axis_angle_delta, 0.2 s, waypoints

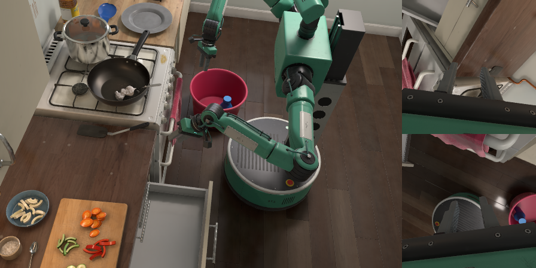R 490 -42 854, 8 29 -95, 54 -81 -20, 36. L 559 532 979, 63 2 -78, 72 37 59, 40. Camera 464 1540 2291, 0 -62 -78, -99 -9 8

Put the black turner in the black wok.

right position: -0.5 0.7 -2.9; rotation: 0.89 -0.45 0.06 16.5
left position: 4.5 -3.0 0.5; rotation: 0.45 -0.54 -0.71 12.7
